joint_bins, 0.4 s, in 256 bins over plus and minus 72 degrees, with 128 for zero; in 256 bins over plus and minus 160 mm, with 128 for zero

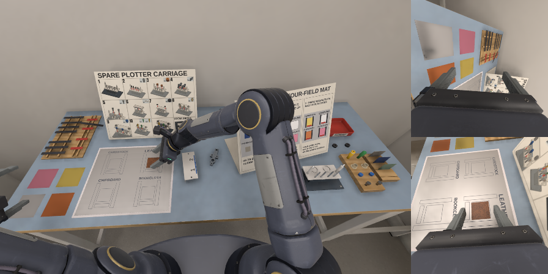R joints -27 59 0 88 49 30 74, 472 184 36, 0 71 -71, 100 0 0, 65. L joints 50 13 -30 108 75 59 -41, 326 574 130, 82 0 -57, 57 0 82, 110. Torso joints 515. Base. Head -3 50. Camera 50 -2 664, 64 -4 -77, -5 -100 0

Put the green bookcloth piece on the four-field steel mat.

126 103 120 151 114 133 122 150 128 128 128 128 128 128 128 255 128 128 128 128 128 128
